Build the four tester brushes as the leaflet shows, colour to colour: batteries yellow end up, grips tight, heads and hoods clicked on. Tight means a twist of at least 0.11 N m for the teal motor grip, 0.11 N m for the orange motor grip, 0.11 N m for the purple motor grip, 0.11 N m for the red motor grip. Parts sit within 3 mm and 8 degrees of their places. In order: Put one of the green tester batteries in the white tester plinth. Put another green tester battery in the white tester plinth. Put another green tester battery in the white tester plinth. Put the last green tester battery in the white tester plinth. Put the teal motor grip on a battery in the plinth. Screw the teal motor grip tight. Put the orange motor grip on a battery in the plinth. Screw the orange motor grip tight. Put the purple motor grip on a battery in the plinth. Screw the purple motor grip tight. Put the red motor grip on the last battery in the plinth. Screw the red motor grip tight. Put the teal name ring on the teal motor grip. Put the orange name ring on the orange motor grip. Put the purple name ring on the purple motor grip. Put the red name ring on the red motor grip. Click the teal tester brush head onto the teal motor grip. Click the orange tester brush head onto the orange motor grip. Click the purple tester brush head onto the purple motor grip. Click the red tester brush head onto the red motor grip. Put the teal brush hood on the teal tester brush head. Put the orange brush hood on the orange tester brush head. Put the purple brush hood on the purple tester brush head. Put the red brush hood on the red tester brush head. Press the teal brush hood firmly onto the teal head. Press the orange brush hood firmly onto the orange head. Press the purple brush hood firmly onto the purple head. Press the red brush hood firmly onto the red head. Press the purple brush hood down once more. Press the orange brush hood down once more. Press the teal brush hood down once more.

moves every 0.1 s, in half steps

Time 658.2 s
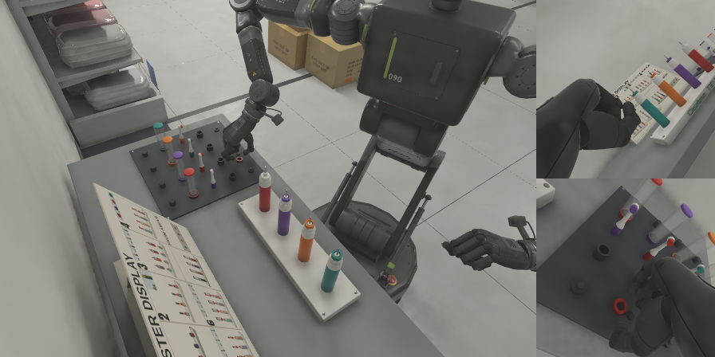C546 R478684447500600500415500447018t517524606i517570608m506543574r490540566l478539560e486594527 L596657341422561489562577484000t535435602i521458564m506460564r490462559l478463555e707603365

hold
R500500497
hold
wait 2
R499502498
R499506498
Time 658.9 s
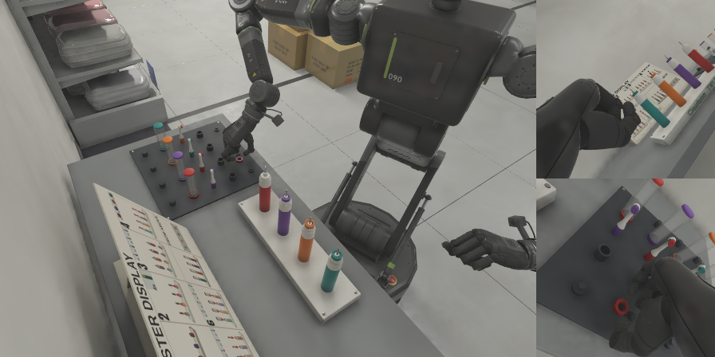C546 R478684447500600500416500447018t517524606i517570608m506543574r490540566l478539560e485594526 L596657341422561489562577484000t535435602i521458564m506460564r490462559l478463555e707603365

R499508498
R499510498
R497510500
R497508500
R499506498
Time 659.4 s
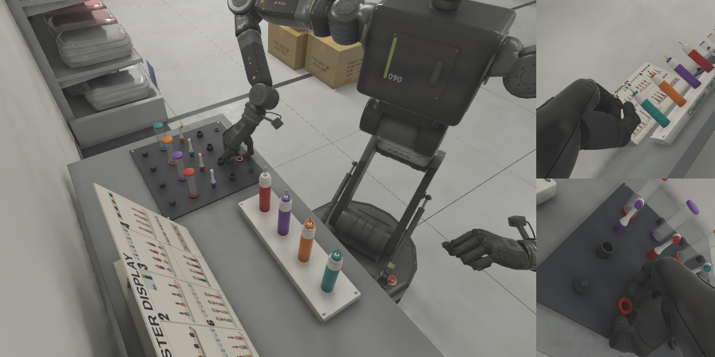C546 R478686447500600500416500447018t517524606i517570608m506543574r490540566l478539560e485595525 L596657341422561489562577484000t535435602i521458564m506460564r490462559l478463555e707603365

R499506498
hold
hold
Rt500503500i500498501
Rt500505500i500496501
Ri500495501
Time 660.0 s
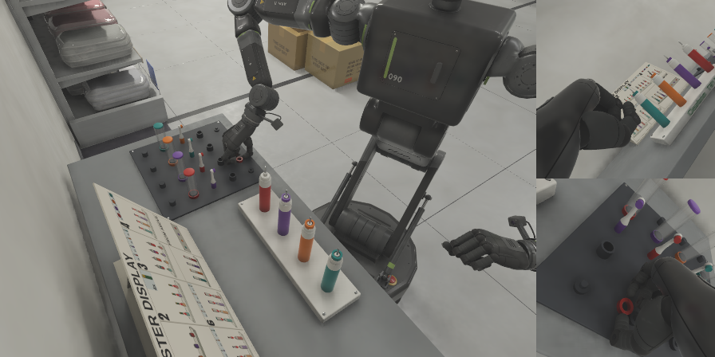C546 R478687447500600499415500447013t517527606i517567608m506543574r490540566l478539560e484595525 L596657340422561489562577484000t535435602i521458564m506460564r490462559l478463555e707603365

Ri500495500
Rt500502500i500495500
Ri500495500
Rt500502500i500495500
Rt500500499i500499499
